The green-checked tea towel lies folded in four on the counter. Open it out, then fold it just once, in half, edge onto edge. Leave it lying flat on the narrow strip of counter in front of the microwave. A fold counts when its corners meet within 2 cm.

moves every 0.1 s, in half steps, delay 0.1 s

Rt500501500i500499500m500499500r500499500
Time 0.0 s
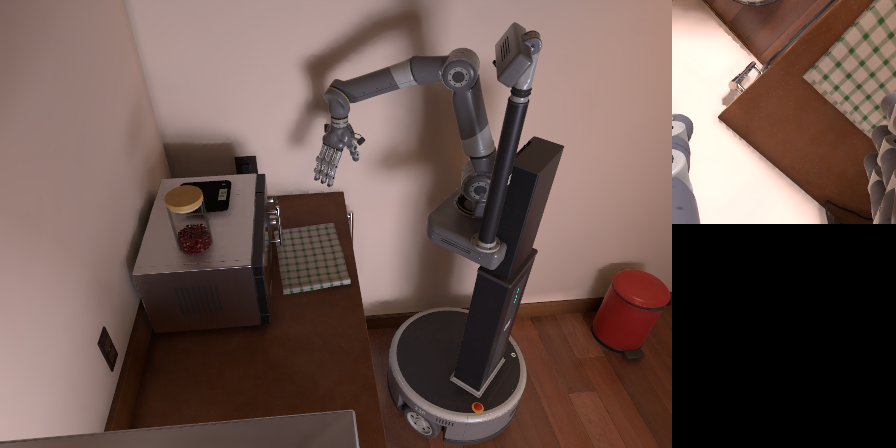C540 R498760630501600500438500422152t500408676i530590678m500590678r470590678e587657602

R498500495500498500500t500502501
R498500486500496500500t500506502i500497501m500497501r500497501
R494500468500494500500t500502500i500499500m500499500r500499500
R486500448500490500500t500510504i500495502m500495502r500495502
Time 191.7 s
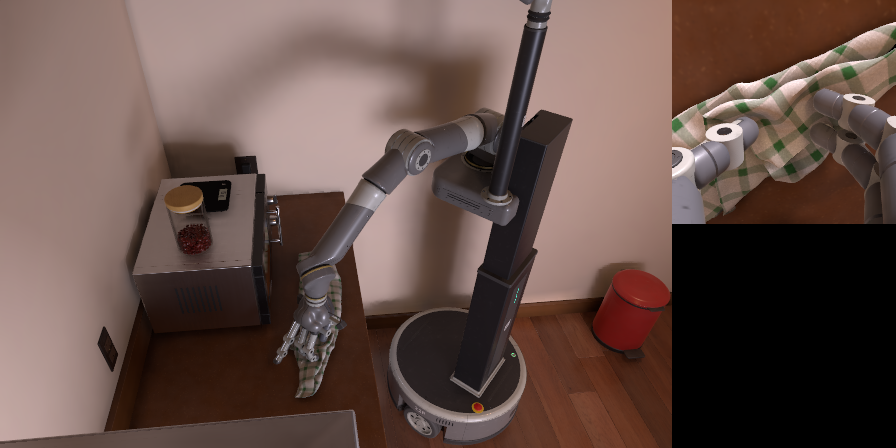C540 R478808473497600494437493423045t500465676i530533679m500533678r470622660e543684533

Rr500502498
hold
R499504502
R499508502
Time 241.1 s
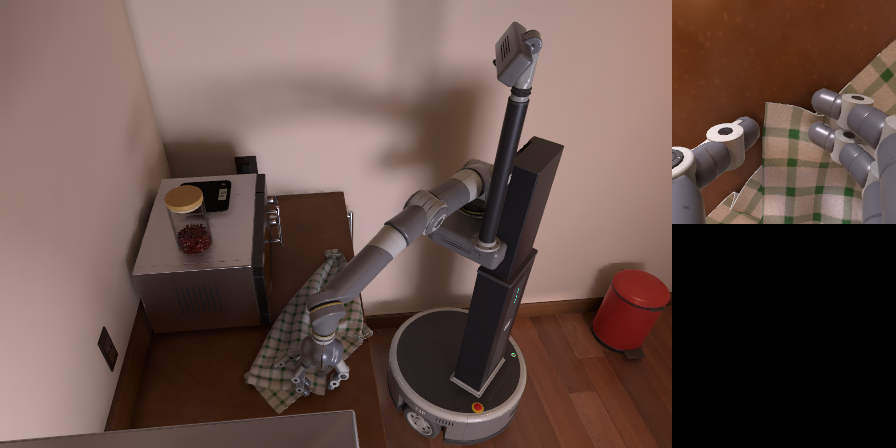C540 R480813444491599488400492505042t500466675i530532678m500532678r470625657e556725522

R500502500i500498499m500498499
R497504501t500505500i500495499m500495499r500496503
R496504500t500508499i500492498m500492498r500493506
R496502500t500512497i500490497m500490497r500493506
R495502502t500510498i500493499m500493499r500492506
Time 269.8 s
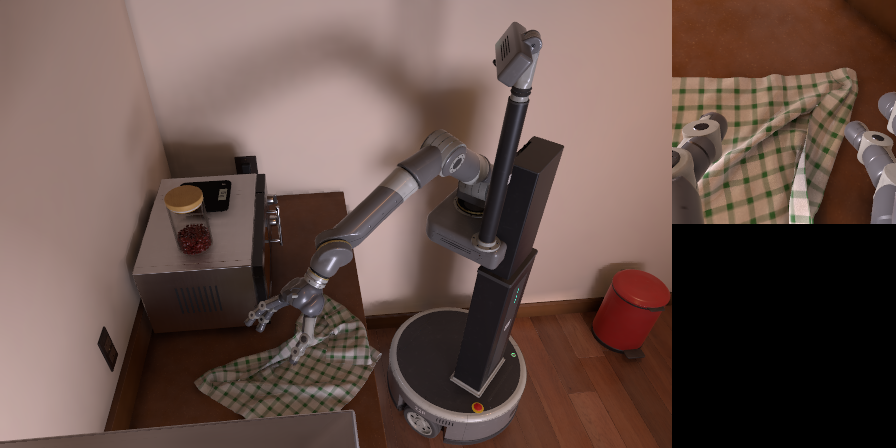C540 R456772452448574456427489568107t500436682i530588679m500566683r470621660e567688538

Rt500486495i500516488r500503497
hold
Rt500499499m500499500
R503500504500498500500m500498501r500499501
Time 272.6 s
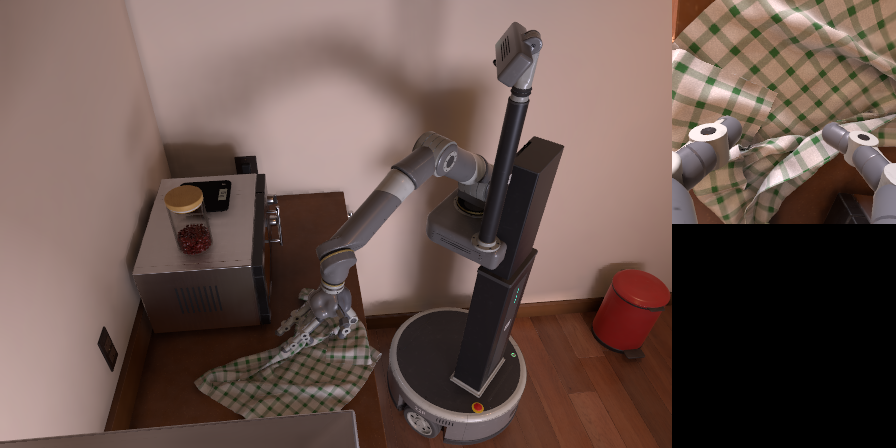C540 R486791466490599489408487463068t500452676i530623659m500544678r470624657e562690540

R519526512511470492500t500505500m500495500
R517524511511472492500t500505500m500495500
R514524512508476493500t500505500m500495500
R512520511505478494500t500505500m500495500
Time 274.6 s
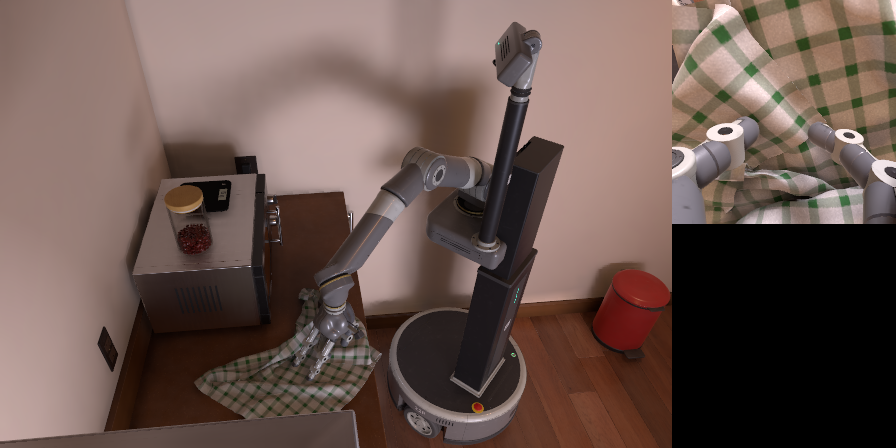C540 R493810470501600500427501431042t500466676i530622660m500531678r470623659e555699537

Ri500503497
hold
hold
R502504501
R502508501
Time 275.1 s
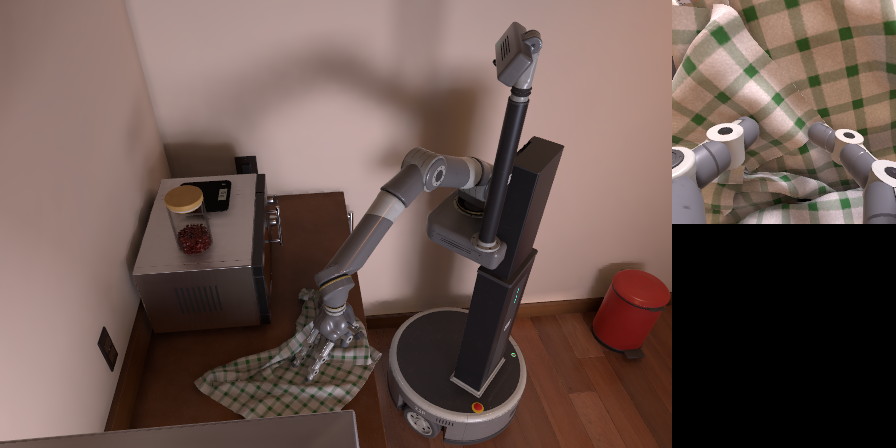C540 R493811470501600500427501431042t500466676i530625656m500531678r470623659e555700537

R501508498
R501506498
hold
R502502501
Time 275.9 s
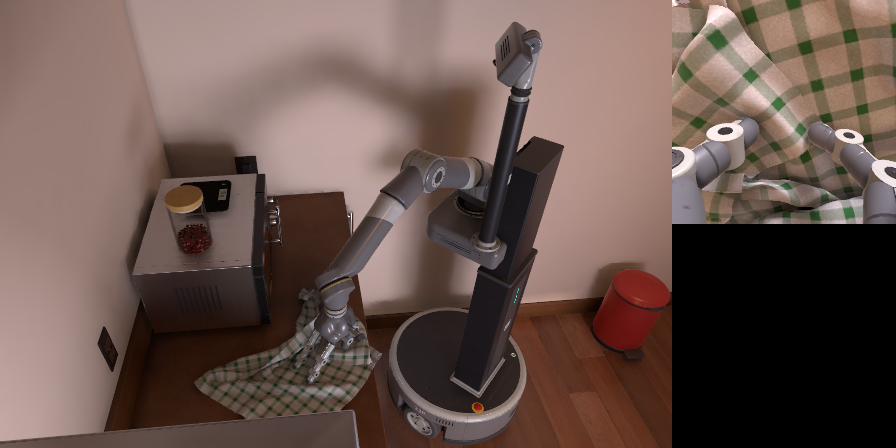C540 R493813470501600500427501431042t500466676i530625656m500531678r470623659e555701537

R500506500
R500500500
hold
Rm500501501
Rt500501500
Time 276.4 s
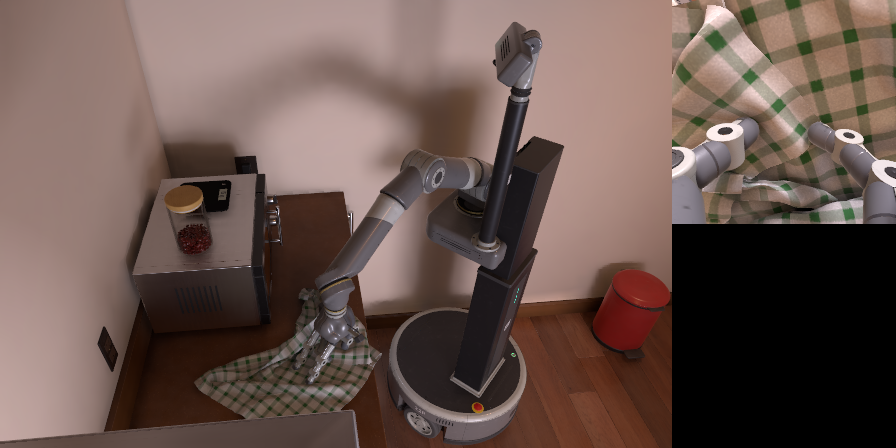C540 R493813470501600500427501431042t500466676i530625656m500531678r470623659e555701536

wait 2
Rt500501500m500500501
R502502501
Rm500501500
Rm500501500
Rt500502500m500498500r500502498
Rt500504499i500498502m500493498r500501499
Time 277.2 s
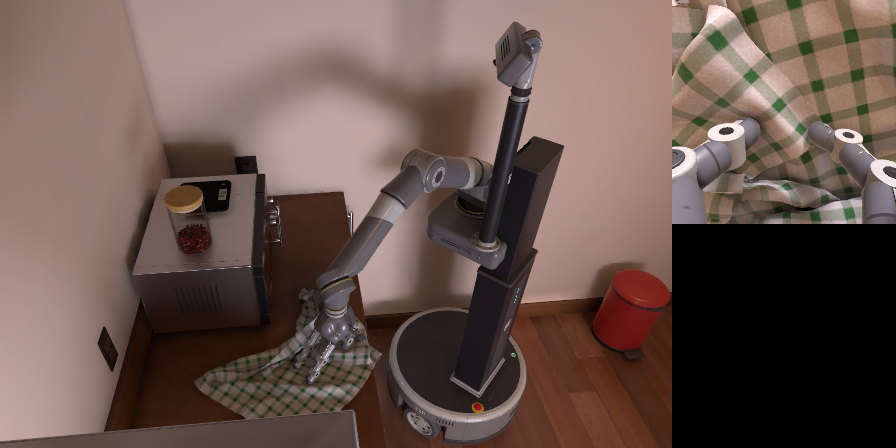C540 R493813470501600499427500431041t500467676i530625656m500531678r470623659e555701537

R502502501t500508498i500493506m500486496r500498502
R504502502t500512497m500481494r500494505
R504502502t500511497i500493506r500491507
Rt500509498i500492506m500490498r500490507
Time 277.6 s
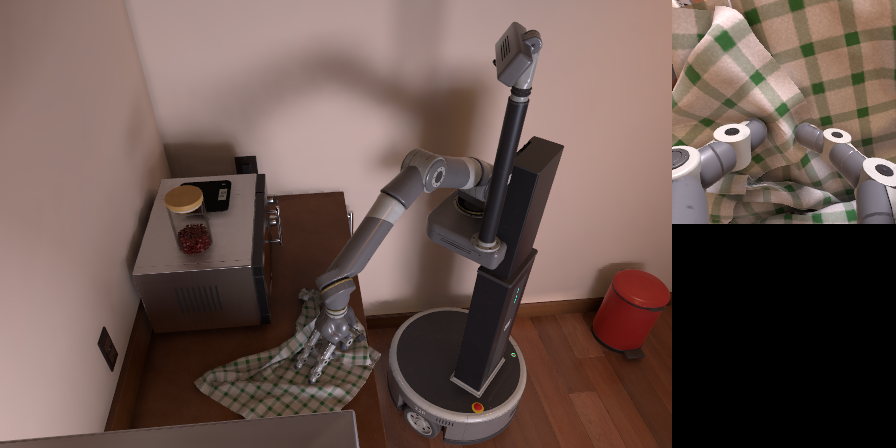C540 R494814470501600500427501431018t500475674i530619661m500516674r470619662e555700537

R501500503t500507499i500492506m500493499r500492506
R503502504t500506499i500492506r500492505
Rt500505500i500492505m500495500r500492505
R504504502t500504500i500492505r500495503
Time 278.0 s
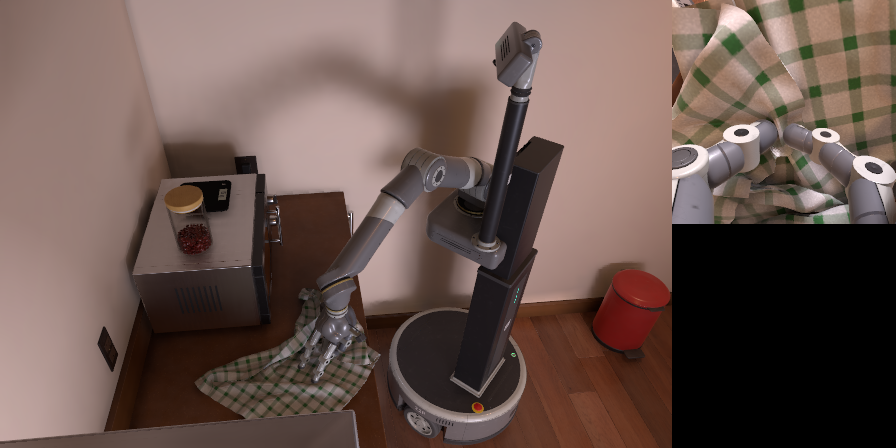C540 R494814471501600500427501431004t500482673i530612667m500509673r470610669e555700537

Rt500504500i500493504r500495503
R503504504t500505499i500493504m500495499r500495503
R503504504r500496502
R504504502t500506499i500495502m500492498
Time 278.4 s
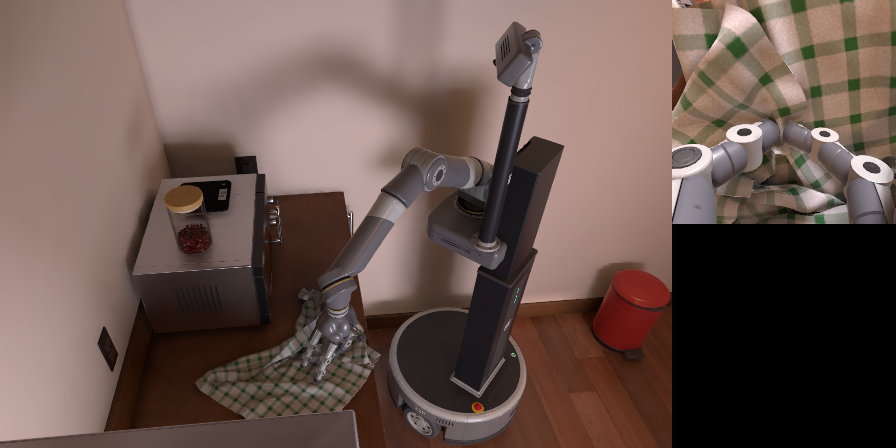C540 R495814471501600500427500431002t500484673i530603673m500509674r470603673e555700537

R504504502t500507498r500498500
R503504504i500497501m500491497r500498501
R503504504t500507498i500496501r500497501
R503504504r500495502
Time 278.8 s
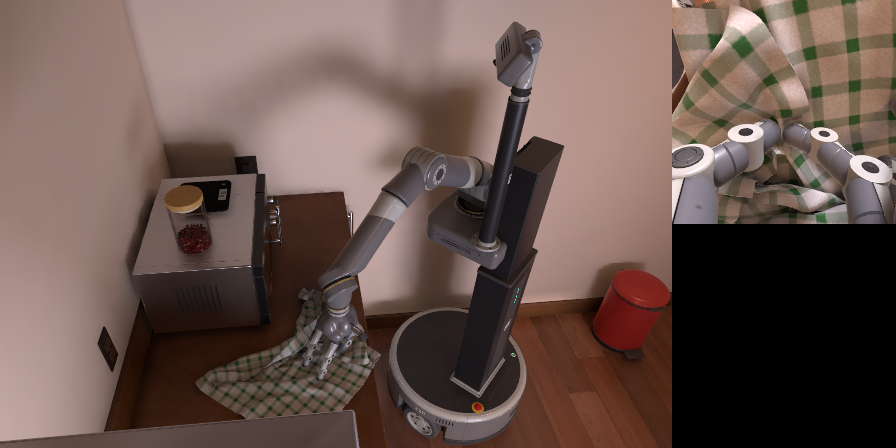C540 R495814471501600499427500431001t500485674i530597675m500509674r470599675e556699537

R503504504i500498501r500497501
R505504503t500508497m500490496r500498501
hold
hold
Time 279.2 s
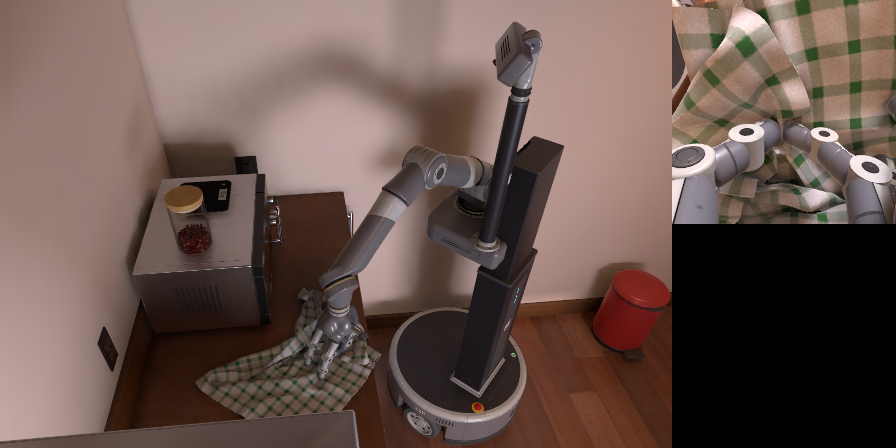C540 R496814472501600499427500431001t500485674i530595676m500509675r470595676e556698538

R501504503
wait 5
R503494504
R506488505
R508474506
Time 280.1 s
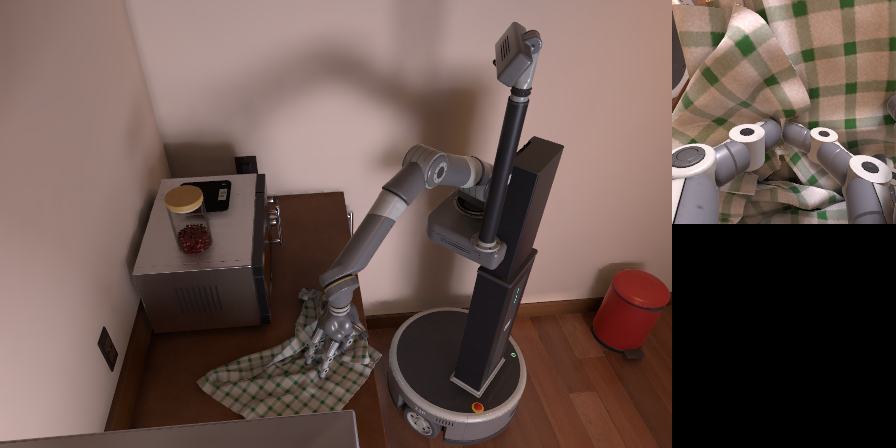C540 R496813472501600500427501431000t500485674i530595676m500509675r470595676e556698538

R509462505
R509458505
R509460505
R507468504
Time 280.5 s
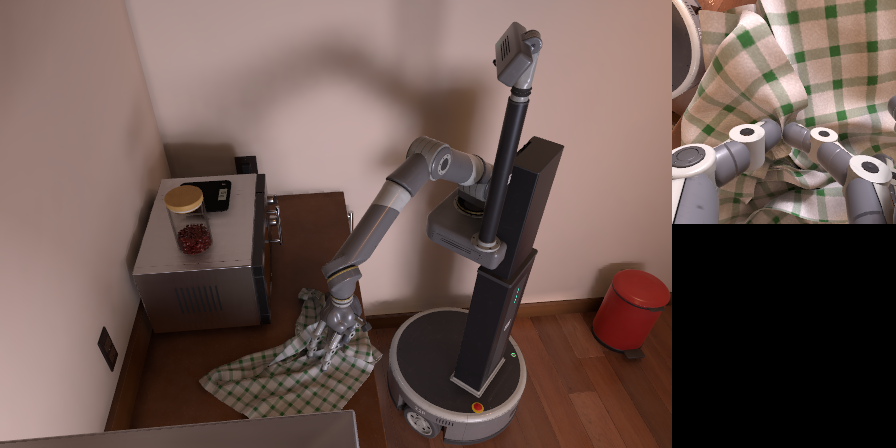C540 R498805473501600499427500431000t500485674i530595676m500509675r470595676e559693540

R505478503
hold
hold
R500500500
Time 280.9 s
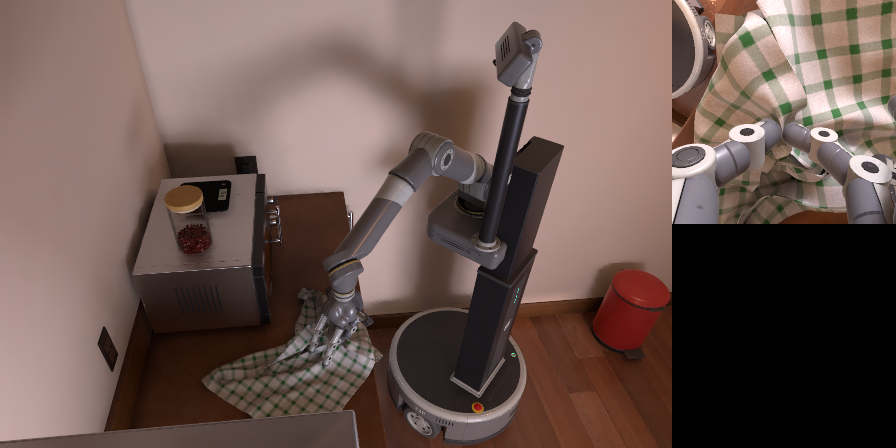C540 R499801474501600500427500431000t500485674i530595676m500509675r470595676e560690541

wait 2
R496508498
R492516494
R487526491
R485530490
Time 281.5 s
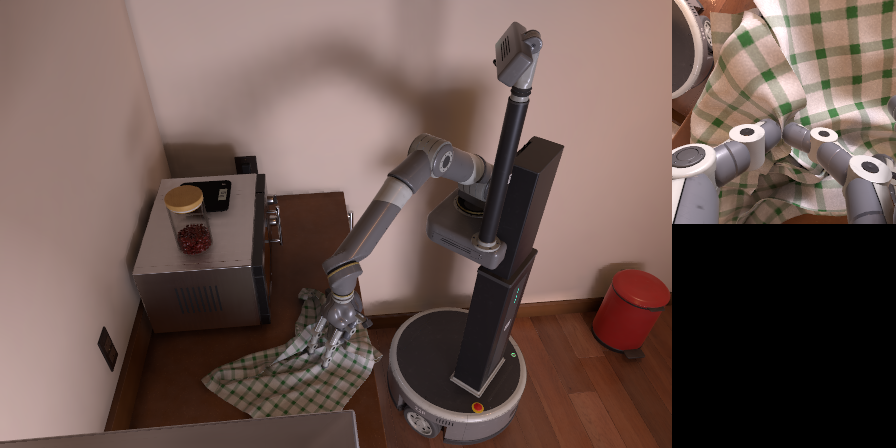C540 R498803473501600500427501431000t500485674i530595676m500509675r470595676e559692541

R487528491
R489520494
R491510495t500504499i500508496m500494499r500508496
R493504496t500497501i500517491m500504502r500517491
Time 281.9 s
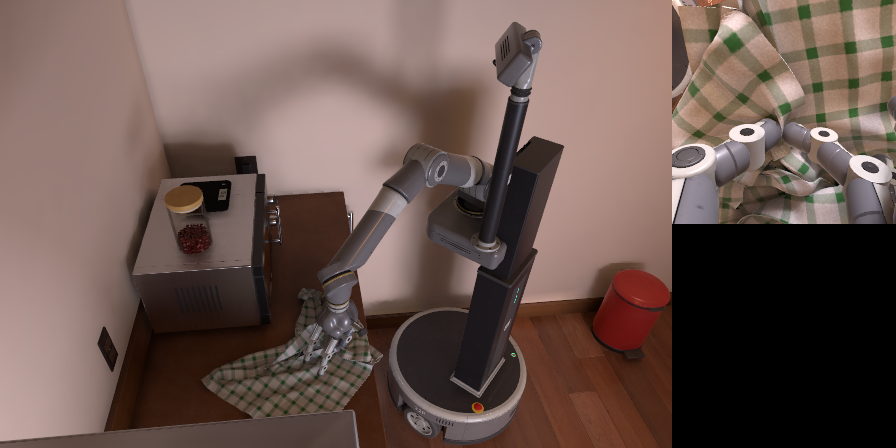C540 R495809471501600500427501431000t500485674i530595676m500509675r470595676e556697538

R496502495t500489501i500522487m500514503r500521487
R497502496t500493502i500520487m500512503r500518488
Rt500487501i500515489m500517502r500514489
R500500500t500488501i500509492m500513501r500510492
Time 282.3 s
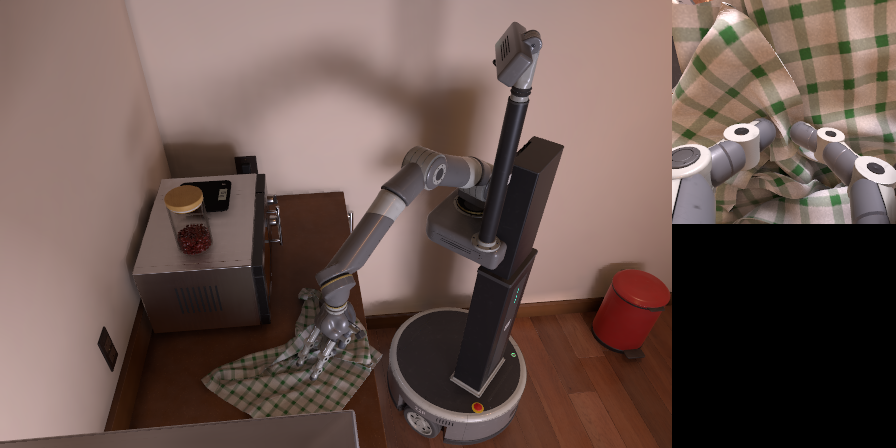C540 R494810470501600500427501431016t500479675i530616664m500518677r470614665e556699537

R500500500t500490500i500504496
Ri500503497
Ri500503497
R500498500i500503497
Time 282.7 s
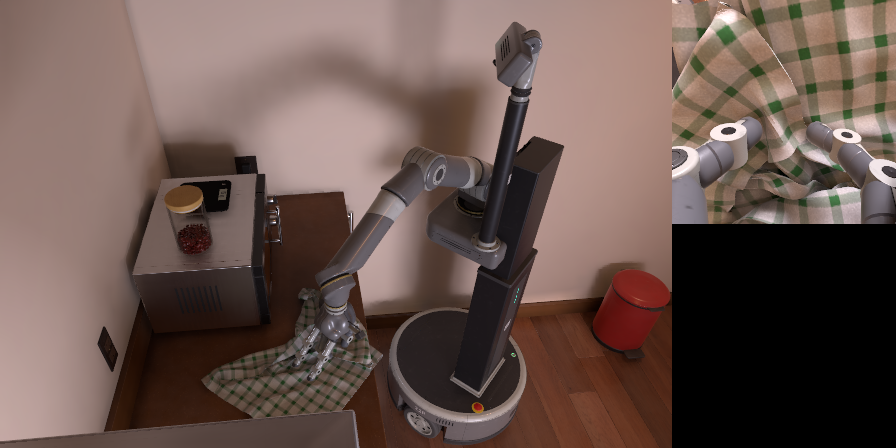C540 R494810470501600500427501431038t500469676i530621660m500530678r470624658e556699537

R500490500i500503497
R500480500i500503497
R500466500i500503497
R500454500
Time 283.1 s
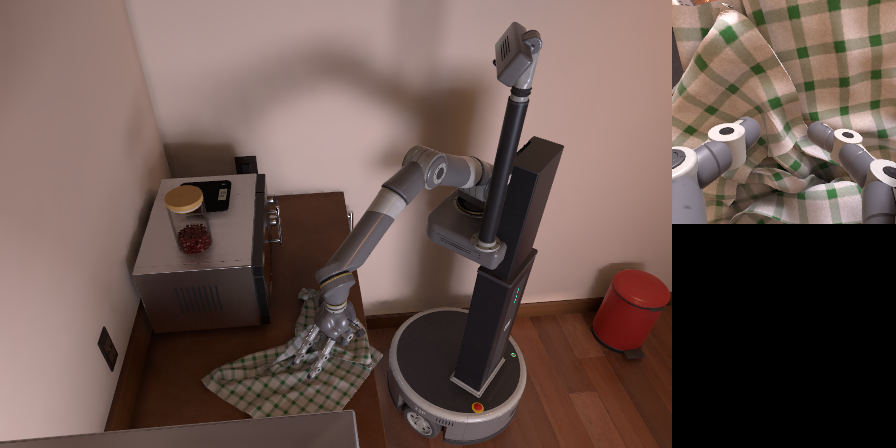C540 R493807470501600500427501431040t500467676i530619662m500531678r470624657e556698538

R500450500i500503497
R502454501t500499500i500503497m500501500
R500462500i500503497
R502474501i500503497
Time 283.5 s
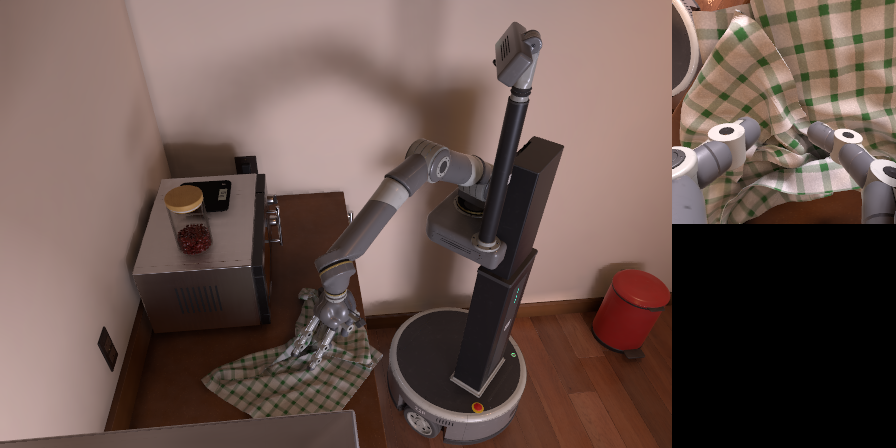C540 R494796470501600499427500431041t500467676i530617663m500531678r470624657e558694539

R502488501
Ri500505496
Ri500506495
hold
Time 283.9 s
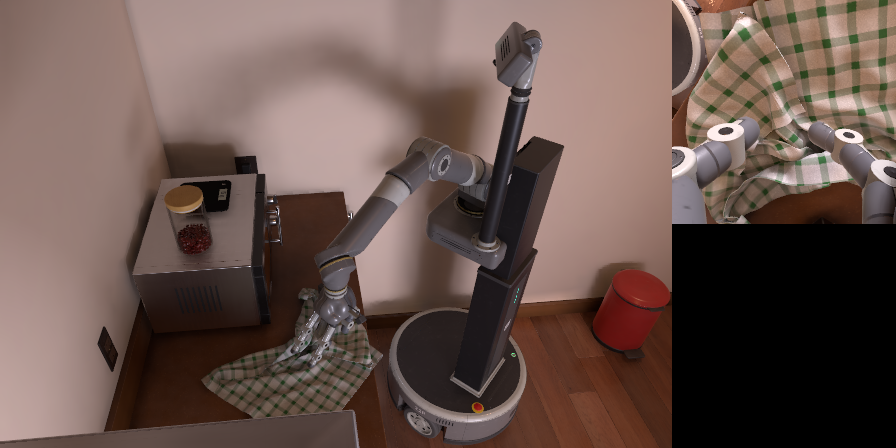C540 R494794470501600500427500431042t500466676i530617664m500532678r470624657e558693540

Ri500507494
Rt500491503i500502498m500508502r500496503
Rt500472506i500493505m500525504r500485511
Rt500453503i500478514m500546502r500475517
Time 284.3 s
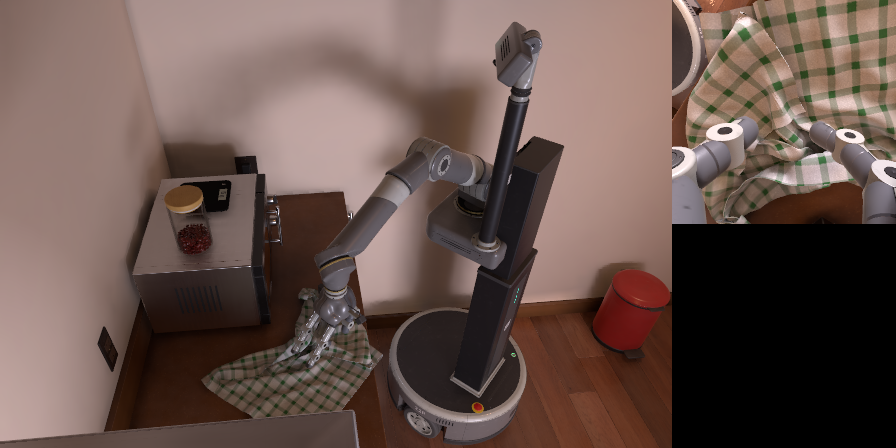C540 R494794470501600500427501431044t500465676i530622660m500533679r470623658e558693540

Rt500450498i500475515m500548498r500472517
Rt500466495i500478512m500532496r500479511
Rt500482496m500518496
Rt500489496i500493503
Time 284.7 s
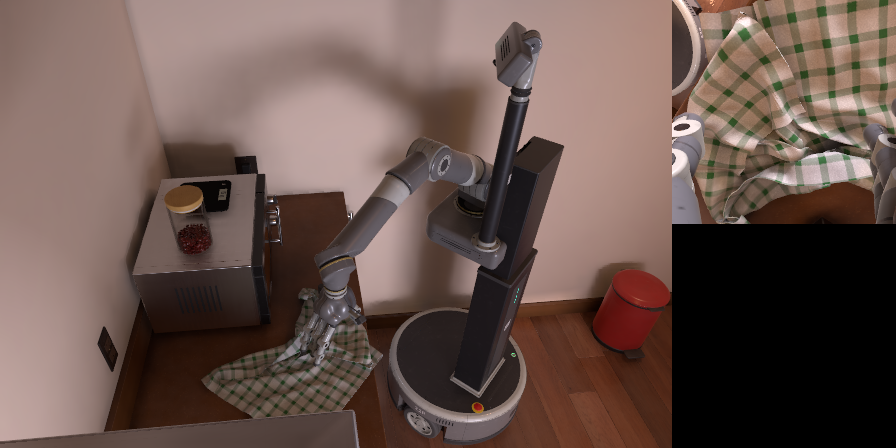C540 R494794470501600500427501431147t500414678i530595676m500585680r470593677e558693540

hold
Rt500501498i500494500m500496499r500495500
R499498497497504501500i500495500m500495500r500494501
R496498491496508503500t500508500i500492500m500492500r500491500
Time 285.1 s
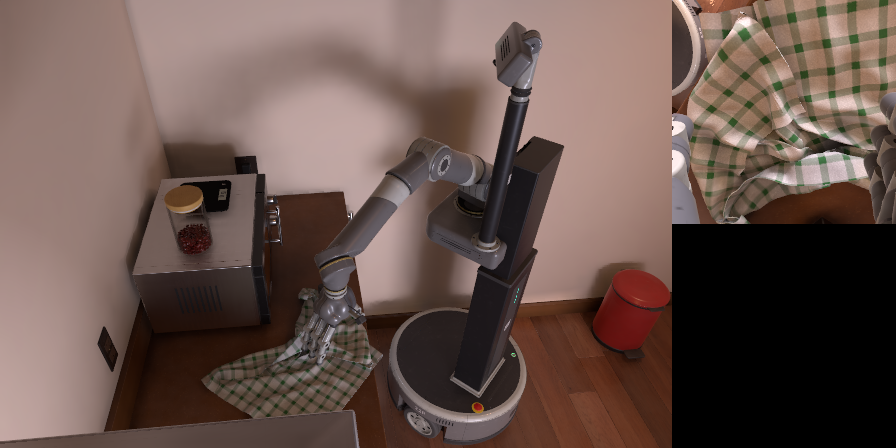C540 R494794470501600500427501431152t500408676i530589678m500589678r470590678e558693540

R492496485495512504500t500506501i500499500m500501500r500499500
R490494479493516505500t500504502i500498501m500498501r500498501
R490492475490522506500t500504500i500494500m500494500r500495500
R491490470487526507500t500509499i500489500m500489500r500489500
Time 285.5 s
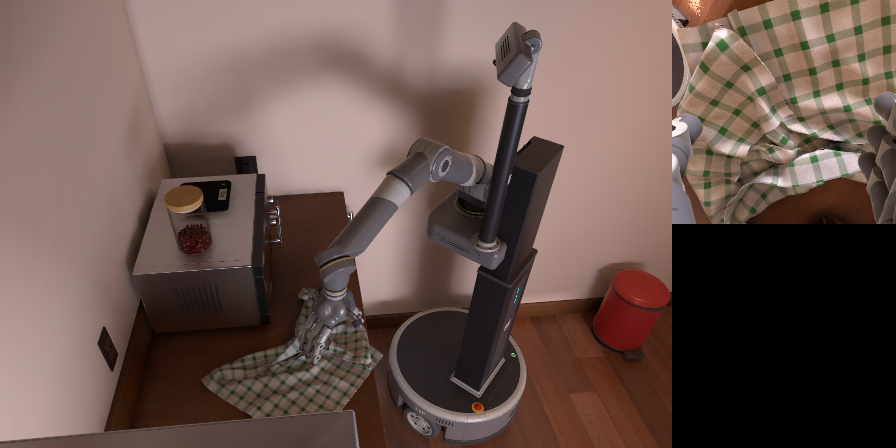C540 R491793466498600495420495440145t500416677i530584679m500584679r470584679e559693539

R489492465485528508500i500490499m500490499r500490499
R485494463484530510500t500508499i500490499m500490499r500490499
R484494462482532509500t500506499i500489499m500490499r500489499
R484494460483530507500t500506500i500488500m500489500r500488500
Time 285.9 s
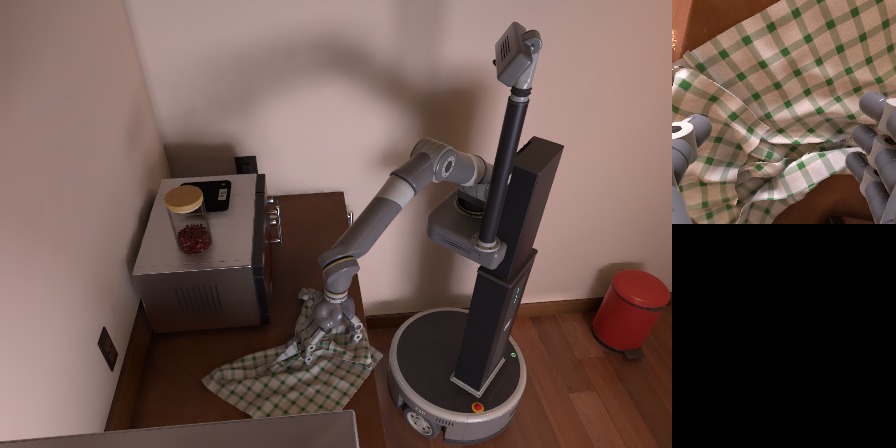C540 R488791458489598486409484461122t500425676i530570678m500570678r470570678e561693538

R486496461484528505500t500507500i500488500m500488500r500487500
R486498461484526505500t500508500i500487500m500487500r500487500
R486500461484524505500t500509500i500488500m500488500r500487500
R488502462482524504500t500509500i500488500m500488500r500488500
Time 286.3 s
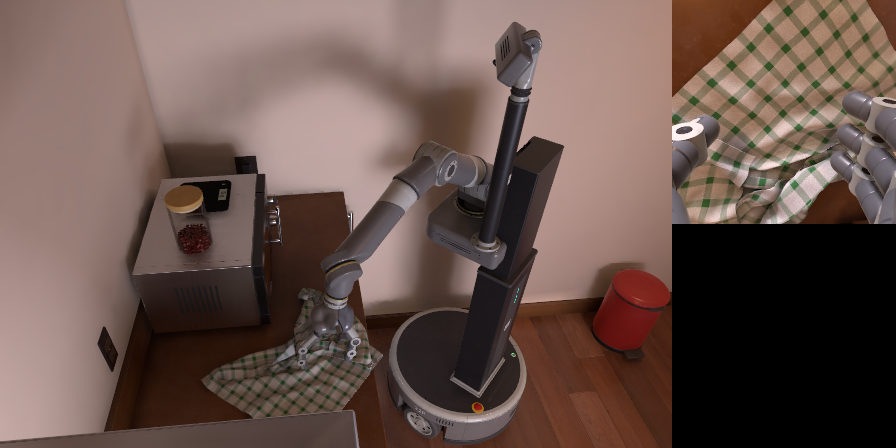C540 R484790450483596478404478481103t500431676i530557678m500558678r470557678e562694535

R484506460482526504500t500510499i500488500m500488500r500488500
R484506456483526502500t500510500i500488500m500488500r500488500
R485508454481524502500t500511500i500488500m500488500r500488500
R483510455481524502500t500511500i500488500m500488500r500488500
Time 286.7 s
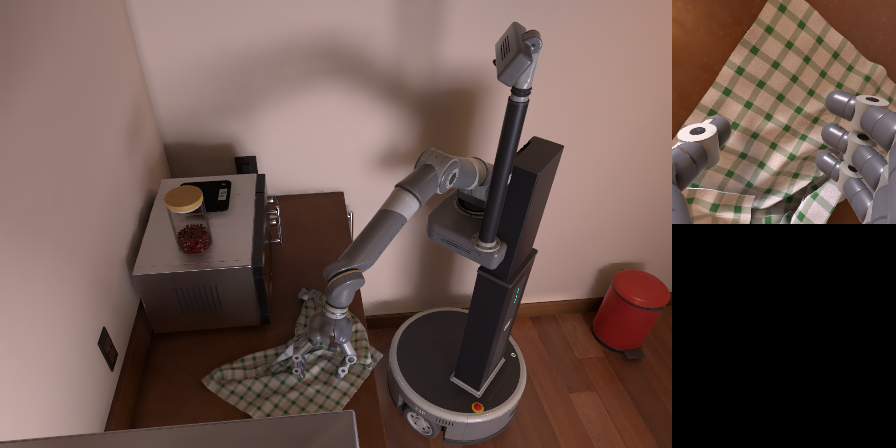C540 R480791440475592469403476506076t500443676i530541678m500542678r470541678e563698532

R484512456481524502500t500512500i500488500m500488500r500488500
R487516460481522502500t500512500i500488500m500488500r500488500
R489516465481520502500t500512500i500488500m500488500r500489500
R490516472484518501500t500512500i500488500m500488500r500488500
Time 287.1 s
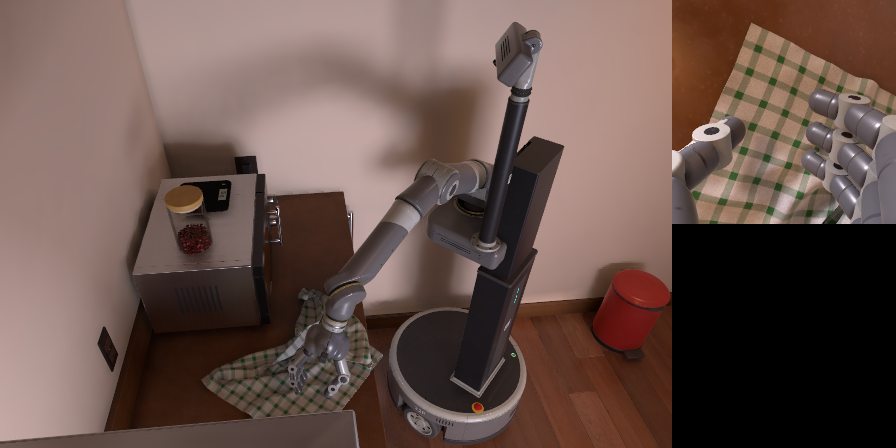C540 R477795430469587462406477526049t500456676i530527678m500528678r470527678e563704527

R493518478487514500500t500512500i500489500m500488500r500489500
R495518484488512501500t500512500i500495500m500495500r500495500
R494518495491510500500t500512500i500495500m500495500r500495500
R496522500493506501500t500512500m500496500
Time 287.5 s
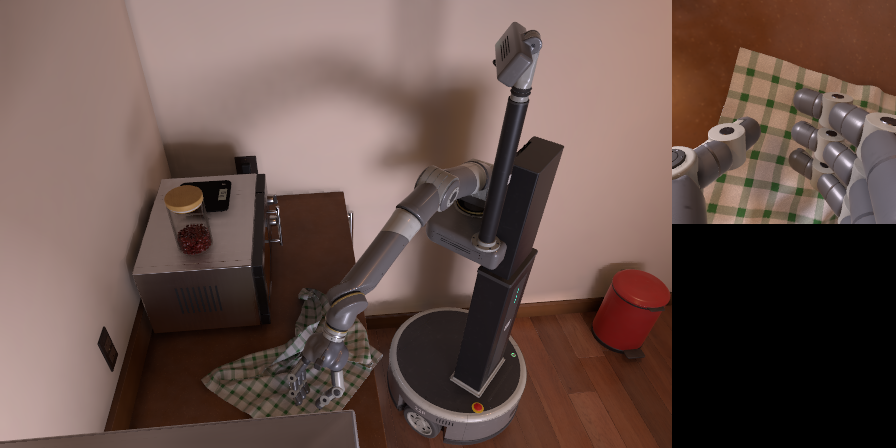C540 R475798426464583458410481538025t500469676i530516678m500517678r470516678e563707525

R495526502493506501500t500512500i500497500
R496528500494506499500t500506500i500498500r500498500
R496522498t500506500
R498514499497502501500t500506500
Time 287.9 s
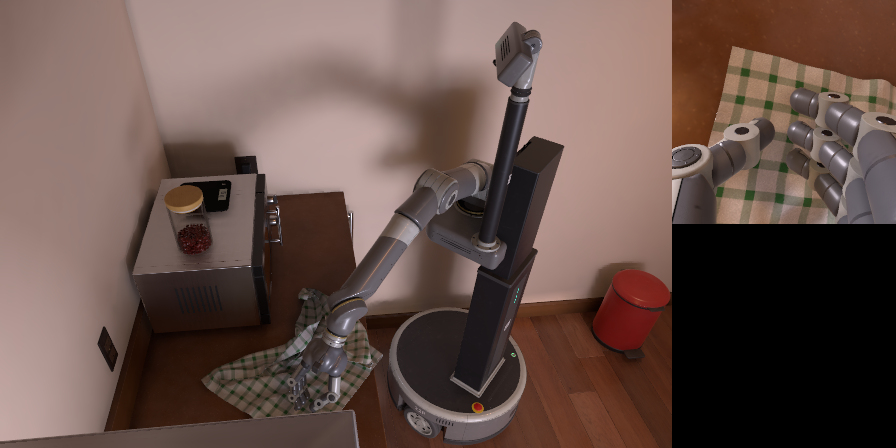C540 R474804426463582456411483543010t500480676i530513678m500513678r470513678e563709524

Rt500504498i500498499m500498499r500498499
Rt500503500i500499500m500499500r500499500
hold
hold
R502504501
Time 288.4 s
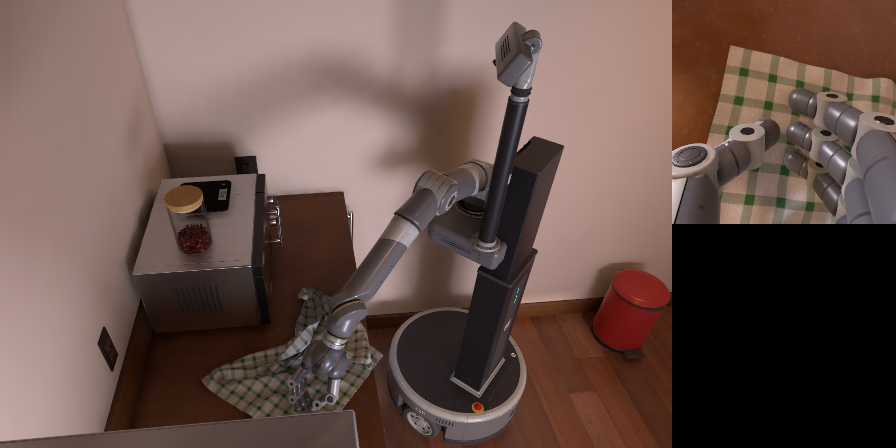C540 R473805426462581455412483544004t500485676i530512678m500512678r470512678e562710524

R502508501
R502510501
R500510500
R500508500
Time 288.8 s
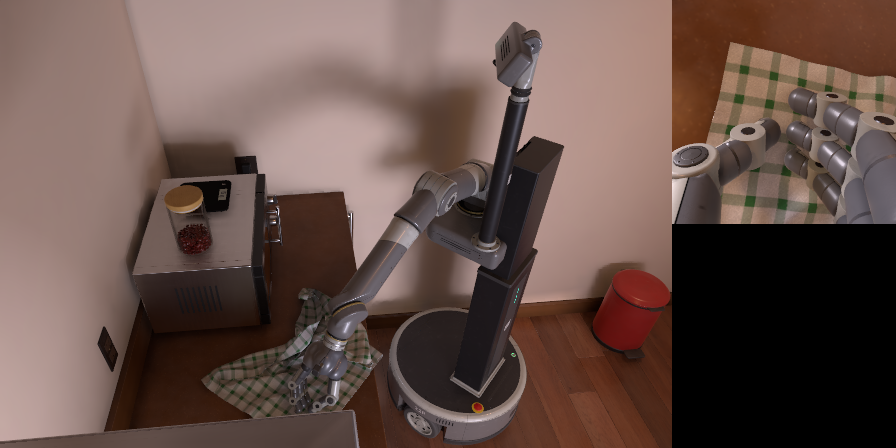C540 R474807426462581455412483544004t500485676i530512678m500512678r470512678e562710524

R500506500
R500504500
R500504500
R500502500
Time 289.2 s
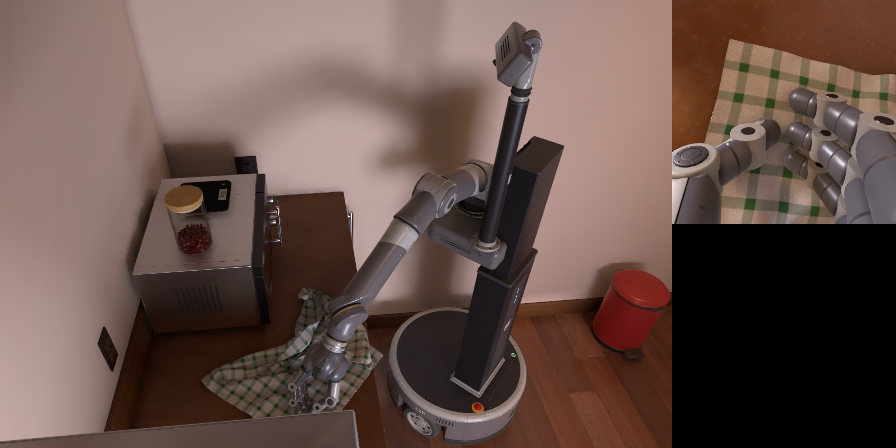C540 R474809426462581455412483544004t500485676i530512678m500512678r470512678e562712523

R500502500
R500502500
R500504500
R500504500
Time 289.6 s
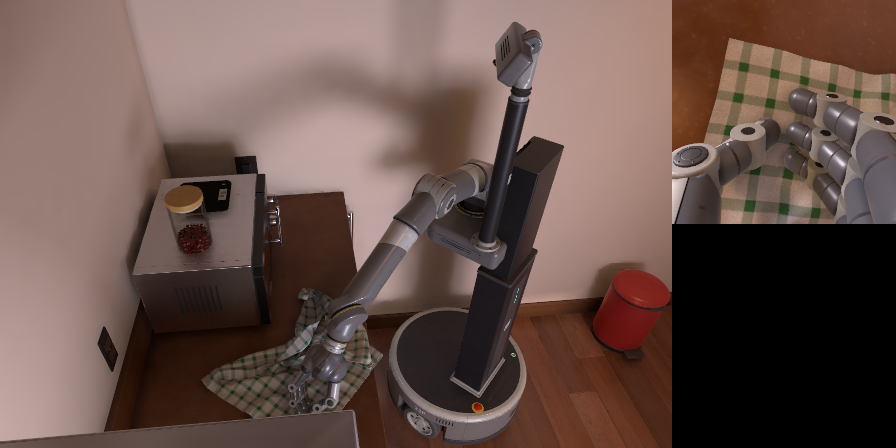C540 R473809426462581455412483544004t500485676i530512678m500512678r470512678e562712523

R500500500r500501500
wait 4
Rr500501501
hold
R498500499
R496500495
R490502493496500503500
R488502489495500506500
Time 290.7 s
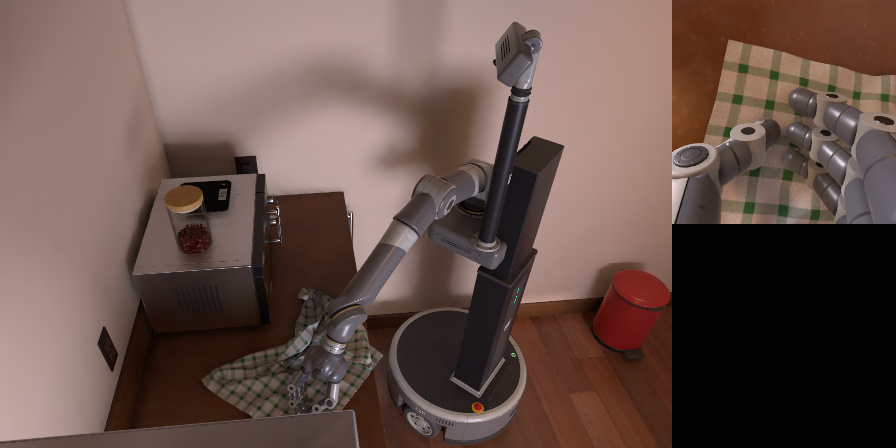C540 R473809425462581455412483544004t500485676i530512678m500512678r470513678e561713523

R484502487494502508500
R481504484494502508500
R478502482491500509500
R476502481491500509500
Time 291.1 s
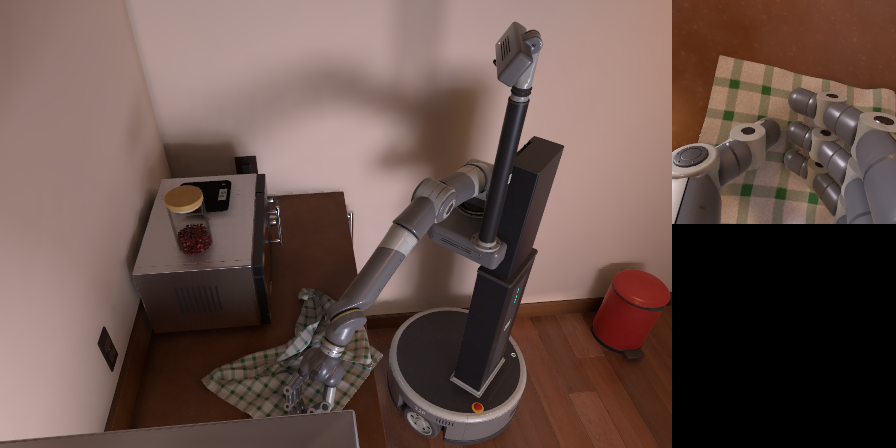C540 R469809422458577453413480545004t500485676i530512678m500512678r470512678e561716522

R476502481490500511500r500502501
R477502479490500511500
R478502482491500509500
R477502484491500509500
